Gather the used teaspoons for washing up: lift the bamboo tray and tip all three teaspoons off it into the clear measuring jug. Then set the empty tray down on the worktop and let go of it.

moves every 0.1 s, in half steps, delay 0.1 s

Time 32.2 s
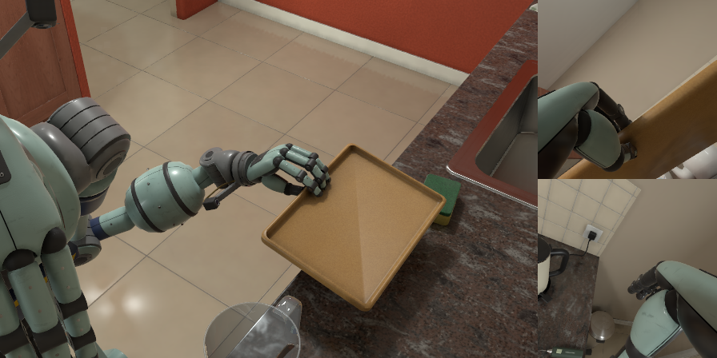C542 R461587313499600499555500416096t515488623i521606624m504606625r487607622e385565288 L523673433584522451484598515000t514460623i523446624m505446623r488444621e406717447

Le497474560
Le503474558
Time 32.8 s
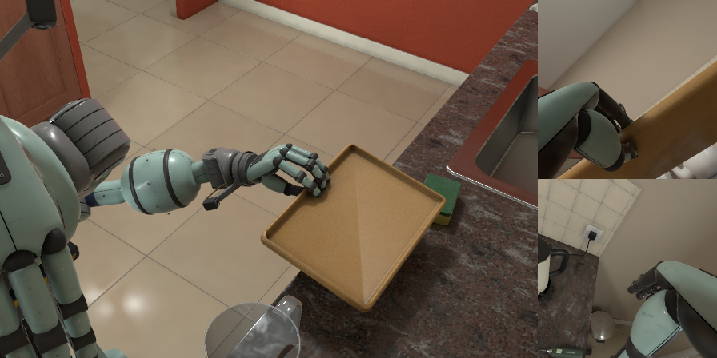C542 R462587313499600499555500416096t515488623i521606624m504606625r487607622e385565288 L523674433584522451483598515000t515460623i524446624m505446623r488444621e400707464

L494562498487502491500e515542433
L494574497485502491500e517548416
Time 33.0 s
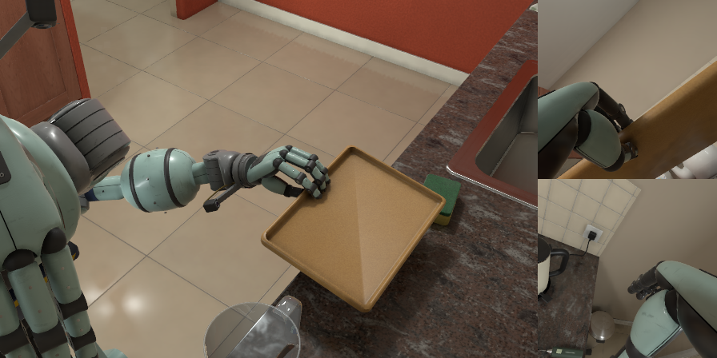C542 R462587313499600499555500416096t515488623i521606624m504606625r487607622e385565288 L523676433585520451485598513000t515460623i524446624m505446623r488444621e399707464

L494568495487502491500e518536430
L494556497489502493500e519522458
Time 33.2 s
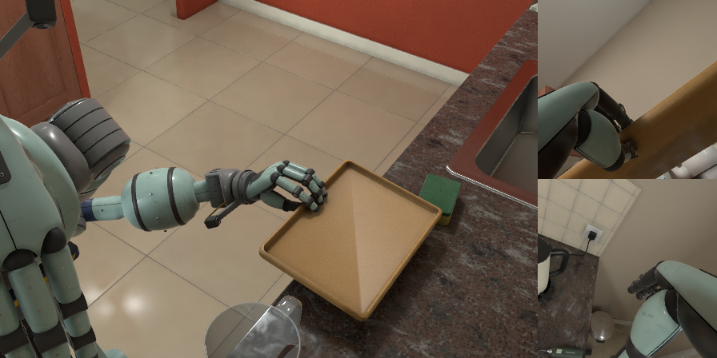C542 R462587313499600499555500416096t515488623i521606624m504606625r487607622e385565288 L522684432585515449488599508000t515460623i524446624m505446623r488444621e399712454

L494544498492502495500t508470484i496515493e517512483
L496532500494500497500e516508497
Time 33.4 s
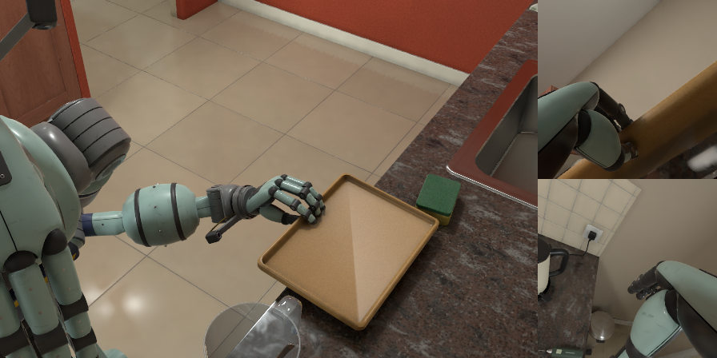C542 R462587313499600499555500416096t515488623i521606624m504606625r487607622e385565288 L522690432585510448490599504000t515460623i524446624m505446623r488444621e400714449

L498522500496500498500t507476489i497513494m500505498r500503499e514506501
L498510500t503490497i500505498m500502499r500501500e514506503
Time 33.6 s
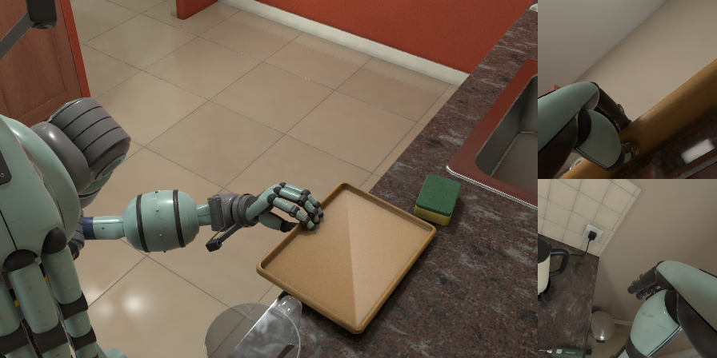C542 R462587313499600499555500416096t515488623i521606624m504606625r487607622e385565288 L521694432585508448492600502000t515460623i522446624m505446623r488444621e400714448

Lt500501500i502500500m500499500r500499500e514506501
Li501499500
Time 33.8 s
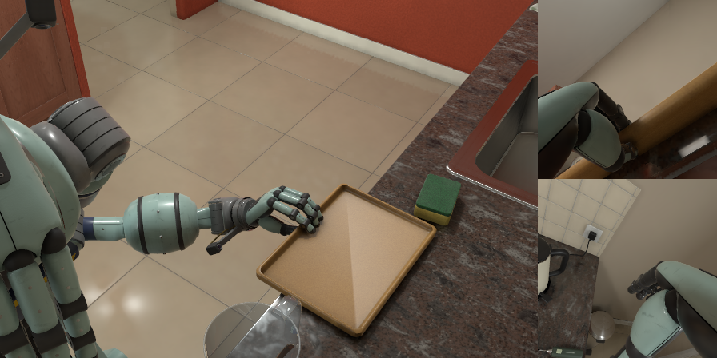C542 R462587313499600499555500416096t515488623i521606624m504606625r487607622e385565288 L521695431585508448492600502000t515461623i522446624m504446623r488444622e400714449

Li501499500m500499500r500499500
Lt501500500i501499500m500499500r500499500
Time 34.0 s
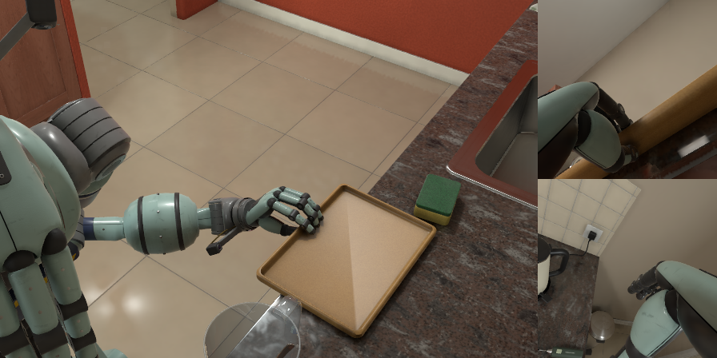C542 R462587313499600499555500416096t515488623i521606624m504606625r487607622e385565288 L521695431585508448492600502003t514463624i523445624m505445623r488443622e400714449

Lt501501500i501497500m500497500r500497500
Lt501507500i500493501m500493501r500492500
Lt500513500i499489501m500488502r500490500
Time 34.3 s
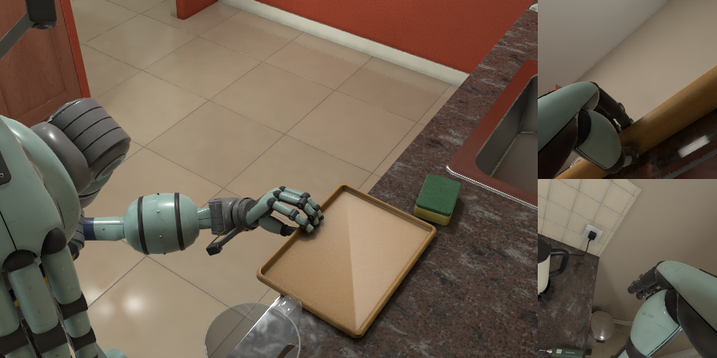C542 R462587313499600499555500416096t515488623i521606624m504606625r487607622e385565288 L521695431585508448492600502005t515464624i524444624m504443623r488441622e400714449

Lt500514501i499487501m500486502r500490500
Lt500511500i498489500m500488501r500490500
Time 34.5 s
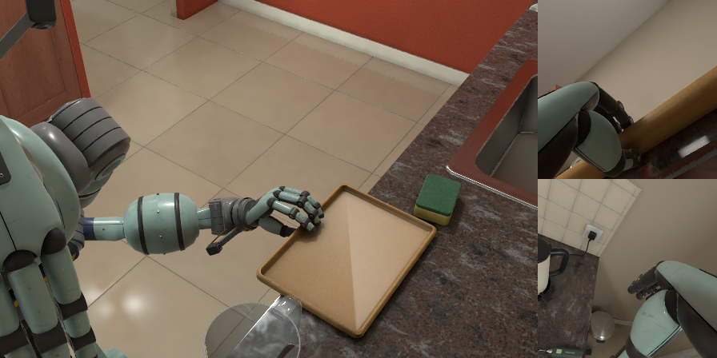C542 R462587313499600499555500416096t515488623i521606624m504606625r487607622e385565288 L521695431585508448492600502018t515470624i524438625m504437624r488435622e400714449

Lt500506500i498493500m500494500
hold
